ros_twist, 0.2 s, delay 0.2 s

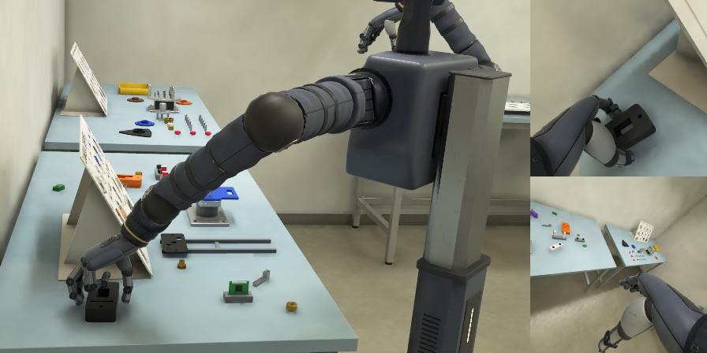R 376 -457 1293, 0 0 -100, 100 0 0, 96, tips 15 -12 123, 21 106 124, 4 106 125, -13 107 122, -28 104 102. L 329 606 875, 0 0 -100, -71 -71 0, 70, tips 15 -4 124, 24 -89 126, 6 -89 126, -10 -40 67, -22 -39 59. Base. Camera -668 1478 1490, 57 -78 -27, -79 -61 8

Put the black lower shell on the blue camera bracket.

right_twist: {linear: {x: 0.000, y: 0.000, z: 0.000}, angular: {x: 0.00, y: 0.00, z: 0.00}}
right_gripper: {position: 0.096}
right_thumb: {thumb_x: 0.000, thumb_y: 0.000, thumb_z: 0.000}
right_index: {index_x: 0.000, index_y: 0.000, index_z: 0.000}
right_middle: {middle_x: 0.000, middle_y: 0.000, middle_z: 0.000}
right_ring: {ring_x: 0.000, ring_y: 0.000, ring_z: 0.000}
right_little: {little_x: 0.000, little_y: 0.000, little_z: 0.000}
left_twist: {linear: {x: 0.000, y: 0.000, z: 0.000}, angular: {x: 0.00, y: 0.00, z: 0.00}}
left_gripper: {position: 0.054}
left_thumb: {thumb_x: 0.001, thumb_y: -0.018, thumb_z: 0.000}
left_index: {index_x: 0.000, index_y: 0.019, index_z: 0.000}
left_middle: {middle_x: 0.000, middle_y: 0.021, middle_z: 0.000}
left_ring: {ring_x: 0.000, ring_y: 0.000, ring_z: 0.000}
left_little: {little_x: 0.000, little_y: 0.000, little_z: 0.000}
cmd_vel: {linear: {x: 0.000, y: 0.000}, angular: {z: 0.00}}
